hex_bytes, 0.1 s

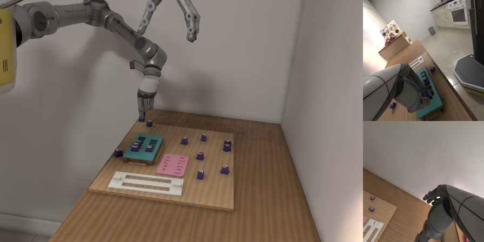R -24 110 931, 0 100 0, 96 0 -27, 104, tips 9 -10 133, 25 112 135, 7 113 135, -11 113 131. L -104 474 1384, -1 100 0, 7 0 100, 6, tips 16 -36 134, 17 -68 135, 7 -48 68, -11 -46 60. Base. Camera 1431, 3 33 94, 100 -9 0

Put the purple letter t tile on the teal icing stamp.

8008008008008008000008008008008008008008008008008008008008037B47F97FC80E72BFFF800800800800800800800800800800800800800800800
